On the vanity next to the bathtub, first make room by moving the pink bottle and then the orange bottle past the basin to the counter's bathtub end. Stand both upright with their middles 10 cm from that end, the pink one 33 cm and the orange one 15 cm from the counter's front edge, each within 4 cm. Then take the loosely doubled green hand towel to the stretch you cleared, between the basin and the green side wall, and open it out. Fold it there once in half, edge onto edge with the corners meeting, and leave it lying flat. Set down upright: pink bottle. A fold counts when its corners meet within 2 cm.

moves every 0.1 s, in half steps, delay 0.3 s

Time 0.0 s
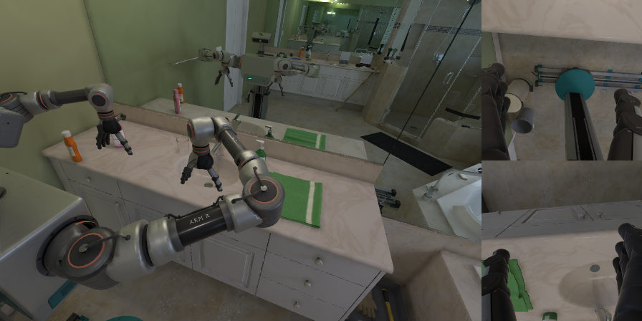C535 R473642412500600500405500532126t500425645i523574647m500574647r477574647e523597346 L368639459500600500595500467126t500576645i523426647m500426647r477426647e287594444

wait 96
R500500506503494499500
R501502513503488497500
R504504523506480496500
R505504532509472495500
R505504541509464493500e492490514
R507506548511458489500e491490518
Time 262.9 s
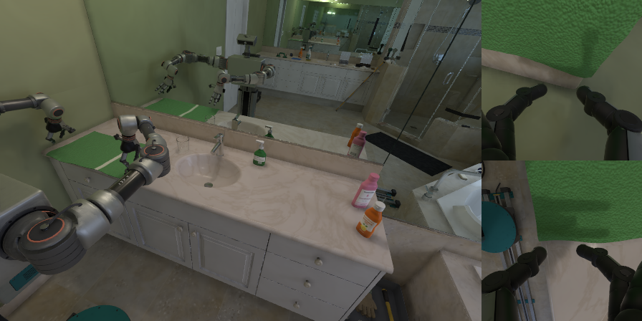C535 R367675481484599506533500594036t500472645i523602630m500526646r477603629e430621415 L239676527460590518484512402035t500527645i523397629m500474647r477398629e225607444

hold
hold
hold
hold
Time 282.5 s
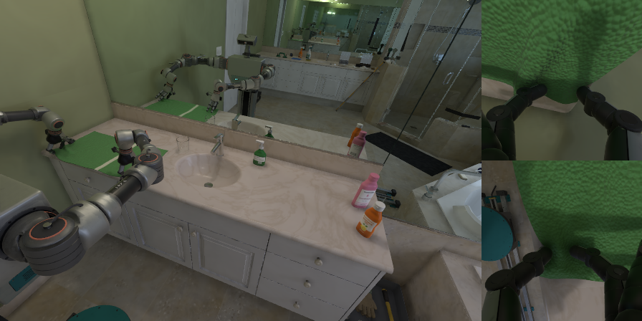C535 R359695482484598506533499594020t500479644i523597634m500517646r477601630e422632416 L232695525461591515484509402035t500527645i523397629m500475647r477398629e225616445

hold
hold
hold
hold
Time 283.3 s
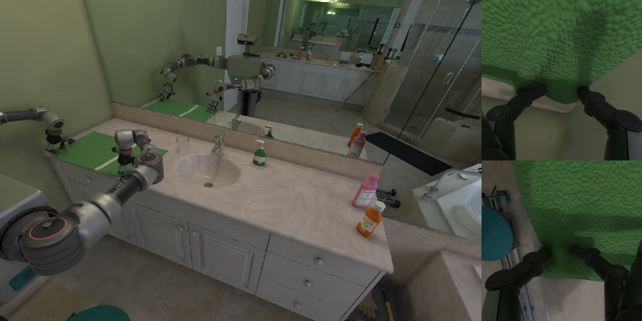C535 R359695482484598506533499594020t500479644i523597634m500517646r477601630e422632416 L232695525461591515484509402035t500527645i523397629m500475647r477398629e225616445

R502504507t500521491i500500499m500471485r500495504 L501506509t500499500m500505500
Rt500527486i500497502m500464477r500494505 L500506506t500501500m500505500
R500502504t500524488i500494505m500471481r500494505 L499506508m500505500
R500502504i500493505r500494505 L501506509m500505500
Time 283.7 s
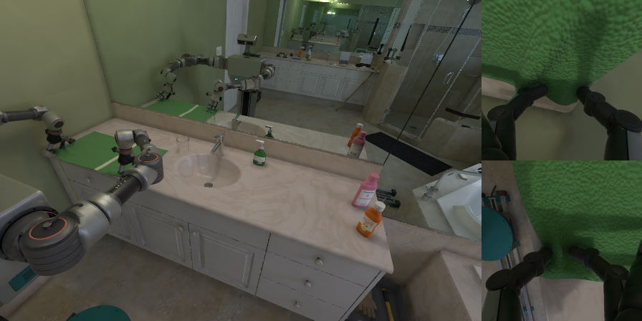C535 R359695482484598506533499594014t500482644i523597634m500513645r477601631e422632416 L233694526461591515484509402032t500527645i523397629m500477647r477398629e225616445

R502502507i500493505r500493505 L501506509t500499500m500505500
R502502507i500494504m500470481 L501508509t500499500m500505500
R502502507t500523488i500493504 L501508509t500499500m500505500
Rr500497502 L500508511t500499500m500505500
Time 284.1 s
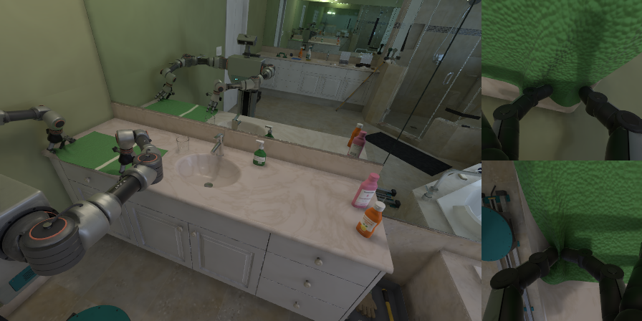C535 R359695483484598506533500594001t500488642i523591638m500506642r477593637e421632416 L233694527461591515484509402030t500531645i523397629m500483647r477398629e227616446

R502504507r500497502 L500508511t500499500m500505500
R502504507t500524487i500496502m500469480 L500508511t500499500m500505500
R500504506i500496502 L500508511t500499500m500505500
Ri500496502 L501510509t500499500m500506500
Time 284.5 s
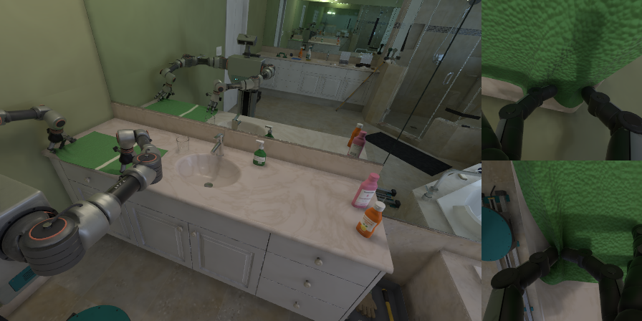C535 R359695484484598506533499594001t500488643i523584642m500506642r477589640e421632416 L233694529461591514484509402028t500535645i523397629m500489647r477398629e228616447

R500504504i500497501 Lt500499500m500506500
L500510506m500506500
Ri500498501 Lt500492498i500501501m500509495r500501501
Lt500479495i500505504m500524484r500505504
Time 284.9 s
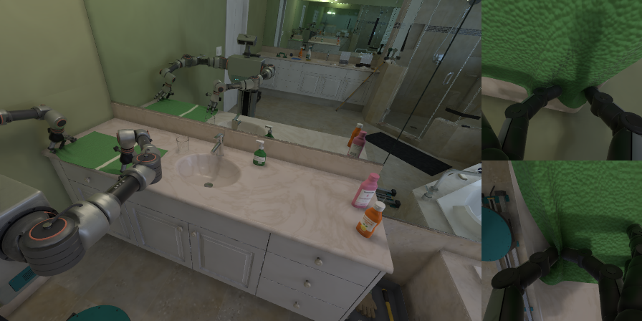C535 R360695485484598506533499594001t500488643i523580644m500506642r477587641e420632416 L233694529461591514484508402025t500538645i523397629m500495647r477398629e229616447

Lt500467490i500506505m500534472r500506505
Lt500466489i500506505m500529476r500506505
Lt500467489i500506505m500516487r500506505
Li500506505r500506505
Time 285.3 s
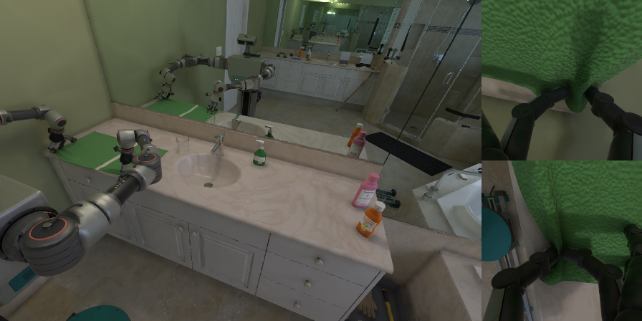C535 R360695485484598506533499594001t500488643i523578645m500506642r477587641e420632416 L233694529461591514484508402013t500537645i523399630m500506642r477399630e229617447

Li500507505m500516487r500507505
Li500507504r500506504
Li500506504
Lt500467489i500506504m500516486r500504502
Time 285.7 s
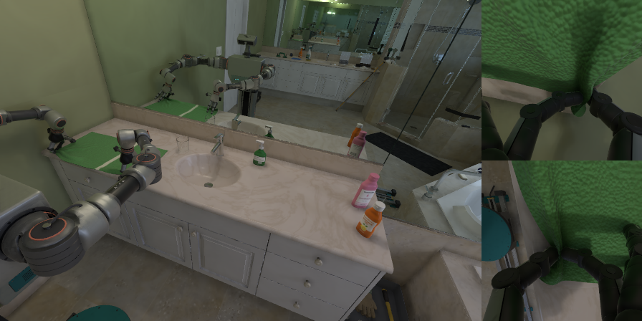C535 R360695485484598506533499594001t500488643i523578645m500506642r477587641e420632416 L233695529460591514484508402000t500535644i523406636m500517635r477406636e229617447

Li500506504r500504502
Li500503502r500504502
Lr500505502
Li500499499r500505502
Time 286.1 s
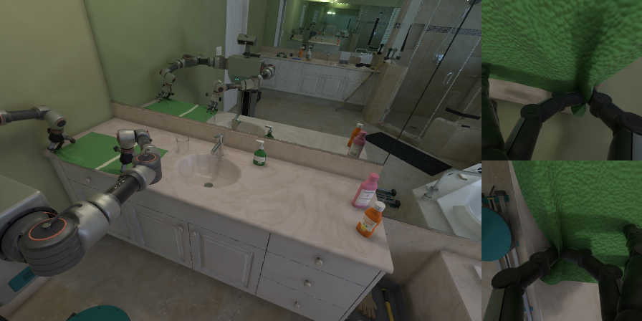C535 R360695485484598506533499594001t500488643i523578645m500506642r477587641e420632416 L233695529460591514484508402000t500535644i523414642m500517635r477413641e229617447

Li500499499r500505502
Lr500504502
Li500502501
hold
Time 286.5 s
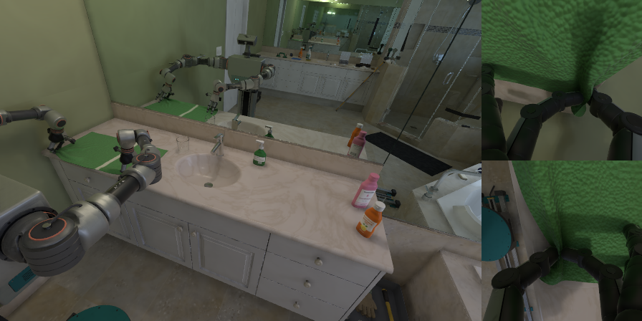C535 R360695485484598506533499594001t500488643i523578645m500506642r477587641e420632416 L233695529460591514484508402000t500535644i523416643m500517635r477419643e229617447

Li500503501
hold
Li500502501
Li500504501
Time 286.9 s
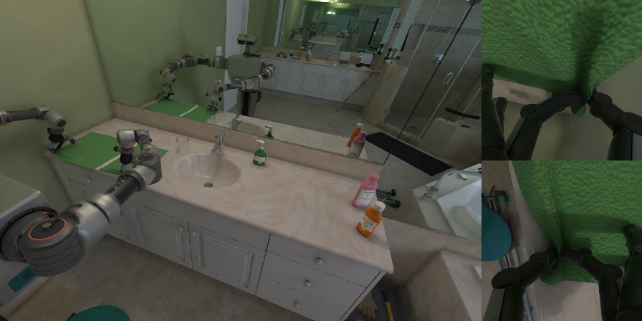C535 R360695485484598506533499594001t500488643i523578645m500506642r477587641e420632416 L233695529460591514484508402000t500535644i523418643m500517635r477423645e229617447

hold
Li500503501
hold
hold
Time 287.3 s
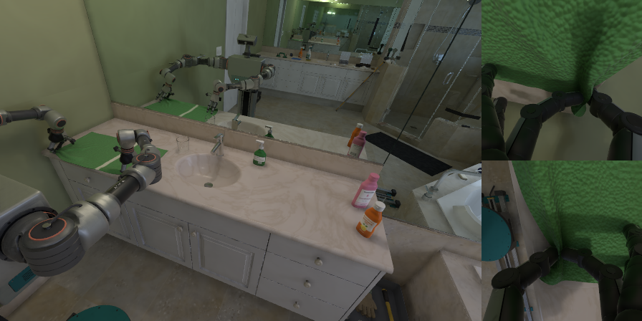C535 R360695485484598506533499594001t500488643i523578645m500506642r477587641e420632416 L233695529461591514484508402000t500535644i523421644m500517635r477423645e229617447

hold
hold
hold
hold
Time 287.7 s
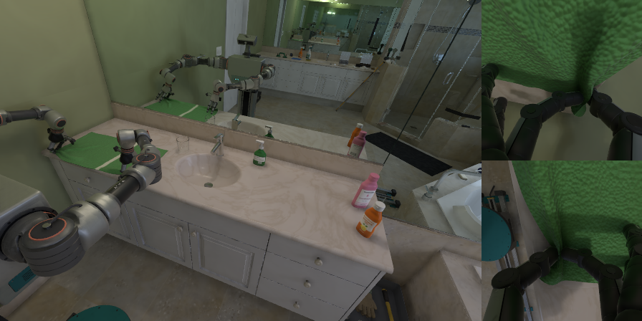C535 R360695485484598506533499594001t500488643i523578645m500506642r477587641e420632416 L233695529461591514484508402000t500535644i523421644m500517635r477423645e229617447

hold
hold
hold
hold
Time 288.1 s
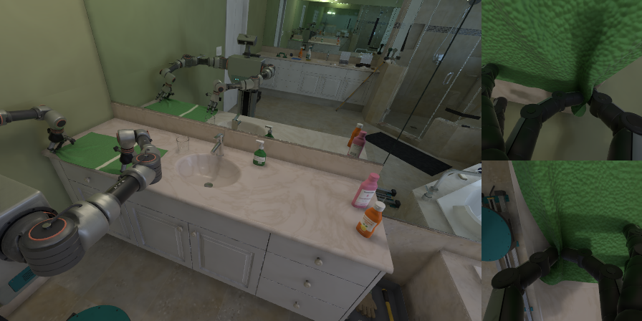C535 R360695485484598506533499594001t500488643i523578645m500506642r477587641e420632416 L233695529461591514484508402000t500535644i523421644m500517635r477423645e229617447

hold
hold
hold
hold
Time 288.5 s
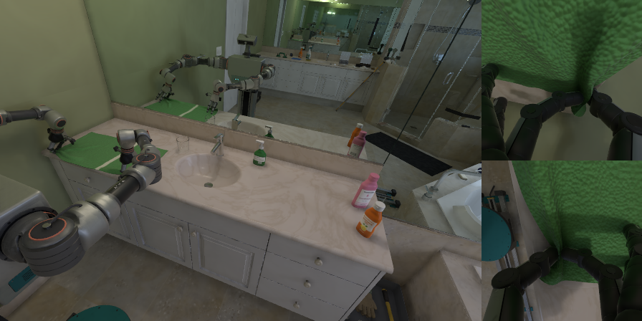C535 R360695485484598506533499594001t500488643i523578645m500506642r477587641e420632416 L233695529461591514484508402000t500535644i523421644m500517635r477423645e229617447

hold
hold
hold
hold
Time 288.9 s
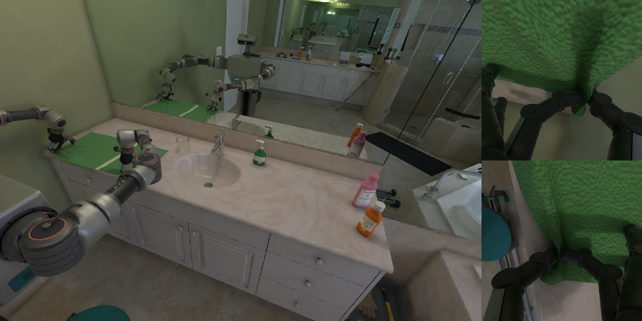C535 R360695485484598506533499594001t500488643i523578645m500506642r477587641e420632416 L233695529461591514484508402000t500535644i523421644m500517635r477423645e229617447

hold
hold
hold
hold
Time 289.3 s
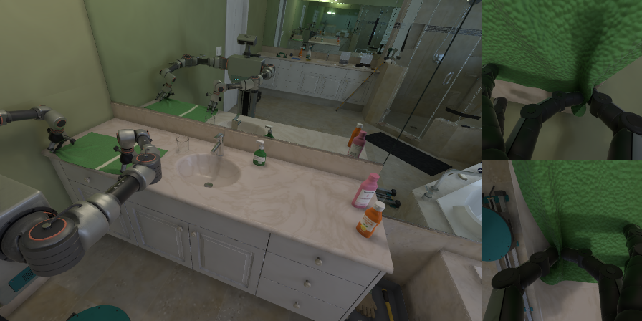C535 R360695485484598506533499594001t500488643i523578645m500506642r477587641e420632416 L233695529461591514484508402000t500535644i523421644m500517635r477423645e229617447

hold
hold
hold
hold
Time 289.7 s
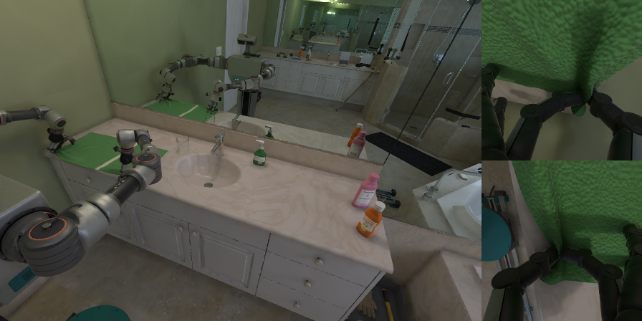C535 R360695485484598506533499594001t500488643i523578645m500506642r477587641e420632416 L233695529461591514484508402000t500535644i523421644m500517635r477423645e229617447

hold
hold
hold
hold
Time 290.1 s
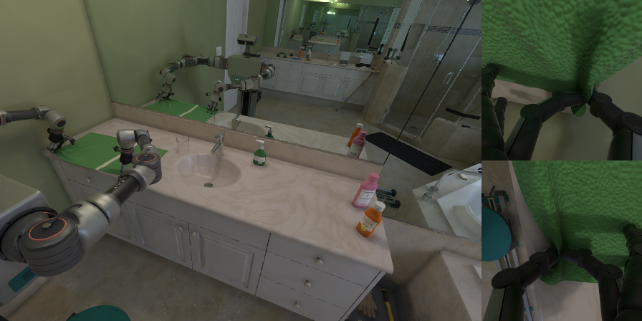C535 R360695485484598506533499594001t500488643i523578645m500506642r477587641e420632416 L233695529461591514484508402000t500535644i523421644m500517635r477423645e229617447

hold
hold
hold
hold
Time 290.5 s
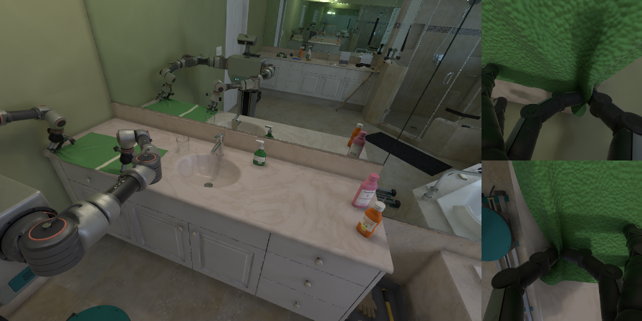C535 R360695485484598506533499594001t500488643i523578645m500506642r477587641e420632416 L233695529461591514484508402000t500535644i523421644m500518635r477423645e229617447

hold
hold
hold
hold
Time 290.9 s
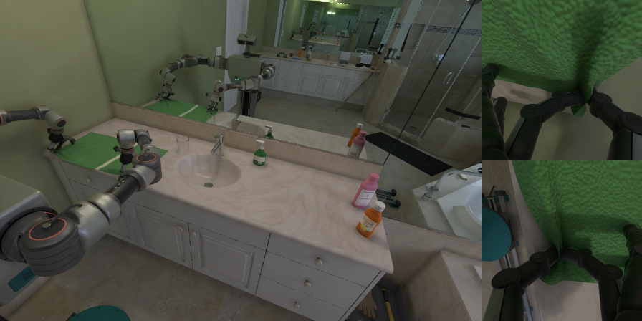C535 R360695485484598506533499594001t500488643i523578645m500506642r477587641e420632416 L233695529461591514484508402000t500535644i523421644m500518635r477423645e229617447

hold
hold
hold
hold
